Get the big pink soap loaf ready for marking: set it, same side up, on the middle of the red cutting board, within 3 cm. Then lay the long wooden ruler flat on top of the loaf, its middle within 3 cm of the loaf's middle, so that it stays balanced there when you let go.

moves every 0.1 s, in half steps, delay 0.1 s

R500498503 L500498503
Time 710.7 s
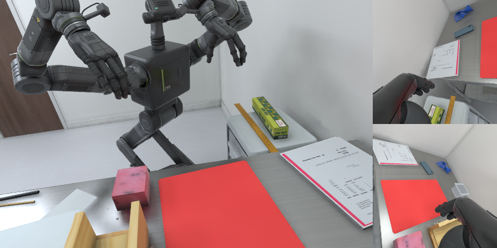C530 R446544384500600500577500437096t515488623i521606624m504606625r487607622l472604602e369541425 L523552443500600500423500563096t515512623i521394624m504394625r487393622l472396602e551527518

Rt500499499i500502499
Rt500492497i500509496m500505498r500503499
Rt499485492i500515491m500514492r500509495l499505497
Rt501480487i500521485m500516489r500515490l499511492
Rt500485488i500515488m500514488r500516488l498517485
Rt500491492i500510491m500509492l499513488
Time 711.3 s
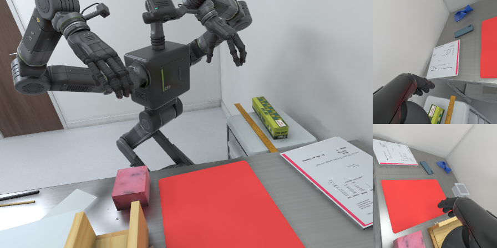C530 R446544384500600500577500437096t515471614i521623613m504621616r487619614l471612597e369541425 L523552443500600500422500563096t515512623i521394624m504394625r487393622l472396602e551527518

Rm500508494r500508493
Rt500498497r500506495l499504495
Rt500500499i500499500m500501500r500502499l500501498
R501498501t500508507i500493506m500493506r500493507l502495505 L503498506
R501500501500498500500t500512510i500489510m500487510r500488510l502495506 L506498511e502492510
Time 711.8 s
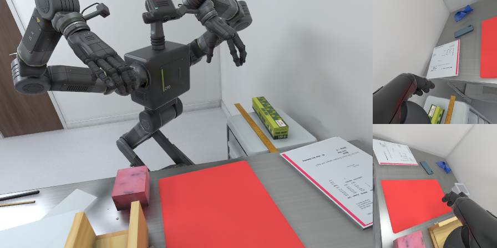C530 R446544384500600500577500437096t515464607i521628608m504629609r487629606l470621588e369541425 L523552443500600500422500563096t515512623i521394624m504394625r487393622l472396602e551527518

R501502499500494500500t500511508i500489508m500492506r500494505l501495505 L512498522e507484525
R500506494500488500500t500506504i500494504m500494504r500495503 L520498534e513478542
R501510490500484500500t500500501i500497501m500499500l500498502 L528496553e518474560
R501516484500482500500t500504502i500494503m500497501 L533494565e526482567
R501520484500478500500t500497498i500500501m500499501 L539492576e530490574
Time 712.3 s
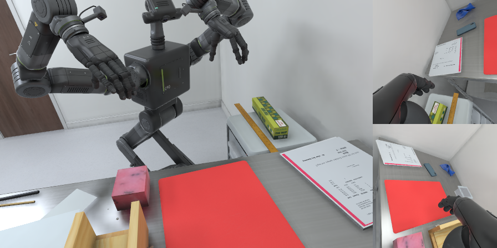C530 R446547382501600501583500444096t515476617i521616617m504618618r487618615l472615595e370545422 L528552451500600500422500563096t515512623i521394624m504394625r487393622l472396602e556522531

R501524482499476501500t500500499 L543490583e528488588
R499530480499474501500t500506502i500498501m500498501 L546492588e528496594
R498534482500474500500t500501500i500500499m500500501 L547496591e531510591
R501538482500474500500t500499500i500501499m500501500 L546496588e531520585
R501544482500474500500m500501500 L545494587e525522585
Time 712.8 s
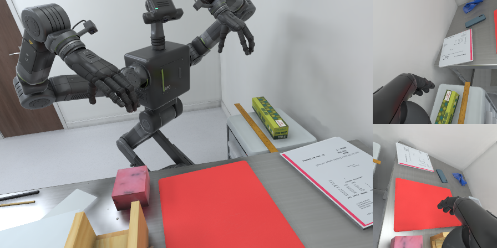C530 R446554377500600500593500462096t515480618i521614619m504616619r487618615l472614595e372552417 L538551471500600500422500563096t515512623i521394624m504394625r487393622l472396602e562523551

R501548482500474500500 L545496587
R503552481500474500500 L545496587
R504558484499474501500e544594461 L546496588
R502562489499474501500e548602465 L546494588
R501570490500474500500e537586480 L546494588
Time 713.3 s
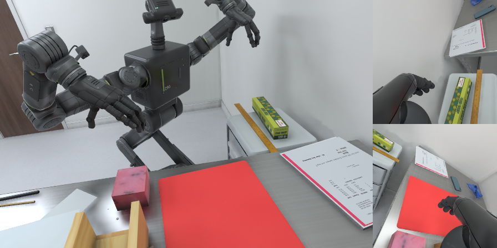C530 R446567372500600500599500485096t515477617i521617618m504617619r487618615l472614595e378570409 L549550494500600500423500563096t515512623i521394624m504394625r487393622l472396602e568531574

R499570489500476500500e511554499 L544494586
R500568492499480501500e499538507 L542496582
R500564494499484501500e498534509 L539496579
R500552497500488500500e499530507 L533498568
R500542497500492500500e495520509 L528500555
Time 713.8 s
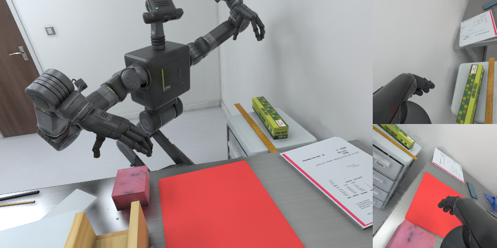C530 R446587369500600500600500506096t515477617i521617618m504617619r487618615l472614595e383588408 L561549518500600500423500563096t515512623i521394624m504394625r487393622l472396602e566543598

R501530499500494500500e493508507 L522498539
R501516499 L514496523
R503508500 L506498511
hold
L501498501
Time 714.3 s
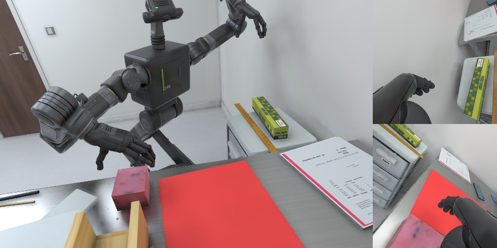C530 R446594368501600500599499510096t515477617i521617618m504617619r487618615l472614595e382590409 L565548525500600500423500563096t515512623i521394624m504394625r487393622l472396602e564546602

hold
hold
L501500501
hold
R500496503 L503500503
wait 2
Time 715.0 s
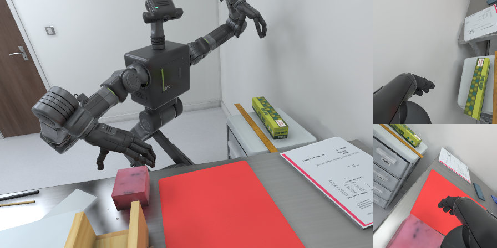C530 R446593368501600500600499510096t515477617i521617618m504617619r487618615l472614595e382590409 L565548525500600500423500563096t515512623i521394624m504394625r487393622l472396602e564546602

hold
R500504500
R499514501
R499526501
R497536500t500501500i500499501m500499500r500498501l500499501
R500540500
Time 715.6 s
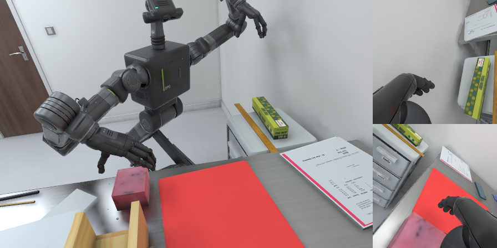C530 R446597368501600500599499510096t515477617i521617618m504617619r487618615l472614595e382593410 L565548525500600500422500563096t515512623i521394624m504394625r487393622l472396602e564546602

R500542500t500502501i500498502m500497502r500498502l500498502
R500540500t500503501i500498500m500499500r500498501
R499540499t500509504i500495502m500497501r500498502l500498502
R500530500t500501501i500499501m501500500r500498501
R499518501t500505502i500495502m500498501
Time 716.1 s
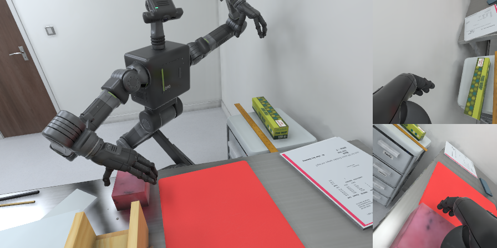C530 R445609368501600500600499510096t515484620i521612620m504614620r488614618l472611598e383602413 L565548525500600500422500563096t515512623i521394624m504394625r487393622l472396602e564546602

R500508503t500515503i500490503m500495501
Rt501500500i500499500m499500500
Rt500492498i500505499m500501501
Rt500492498i500505499m500501501r500498502l500493505
Rt500501502i500498502m500496503r500496503l500492506
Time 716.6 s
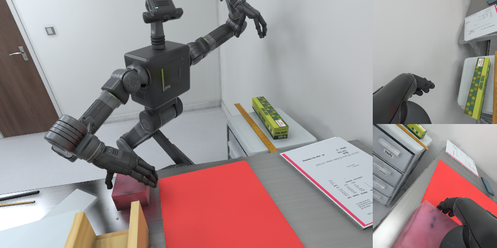C530 R445611368501600500599499510096t515484620i521611621m504613621r488614618l472610599e383603414 L565548525500600500422500563096t515512623i521394624m504394625r487393622l472396602e564546602

Ri500495503m500495503r500495503
Rt500505502i500494503m500495503r500493502
Rt500506502i500494502m500495501r500493501
Ri500495502m500494501l500501500
R500498500t500502501r500494500
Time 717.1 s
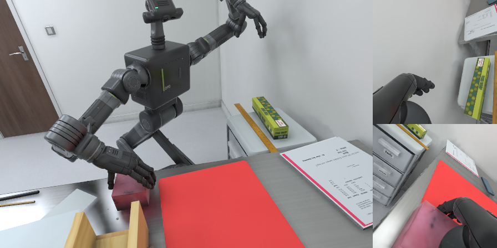C530 R445611368501600500599499510096t515490624i521604625m504605625r488604621l472602603e383603414 L565548525500600500422500563096t515512623i521394624m504394625r487393622l472396602e564546602

Ri500497500m500494500r500494500
Rt500502501i500499501r500494500l500499501
Rm500495500r500494500
Rt500499500m500495500r500494500l500497502
Rt500499500m500495500r500499500l500496502
